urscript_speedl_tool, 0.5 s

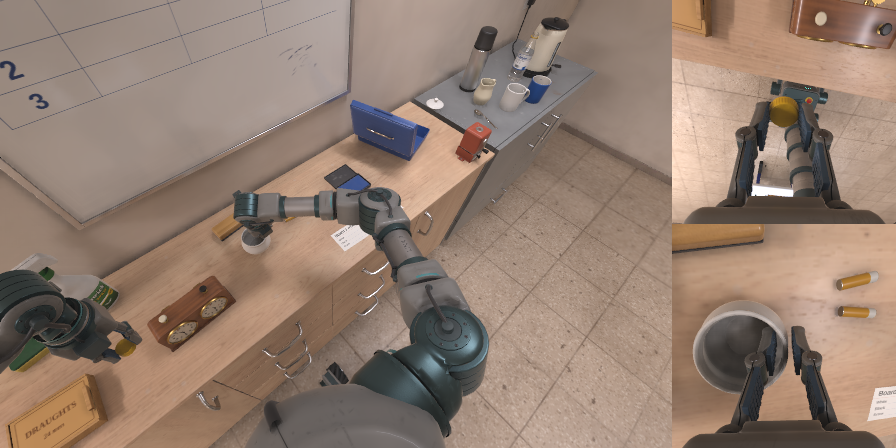R -221 811 519, -4 95 31, 75 -18 63, 16. L -389 587 128, 0 100 -1, 65 1 76, 30. Base. Head -40 56. Camera 862, 0 83 56, 100 0 0

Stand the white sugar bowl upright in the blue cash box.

speedl(in_tool([0.000, 0.002, 0.000, 0.00, 0.00, 0.00]), a=5) # right
rq_move(255) # right
speedl(in_tool([0.000, 0.000, 0.000, 0.00, 0.00, 0.00]), a=5) # left
rq_move(190) # left
set_base([0.000, 0.000, 0.000])
set_head([0.00, 0.00])
